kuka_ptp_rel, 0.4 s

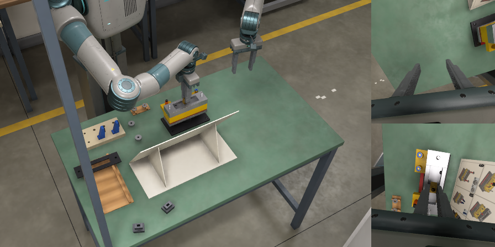R joints 74 5 -97 108 -108 87 26, 437 88 150, 0 0 -100, 98 -21 0, 18. L joints 92 65 -112 119 81 -72 -149, 490 374 187, 0 0 -100, -41 -91 1, 68. Torso joints 897. Base. Camera 1385 -773 1506, -47 43 -77, 66 76 2

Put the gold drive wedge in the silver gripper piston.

R: PTP_REL {A1 0.02, A2 0.27, A3 -0.02, A4 0.15, A5 -0.02, A6 -0.05, A7 -0.11}
R: GRIP(0.0)
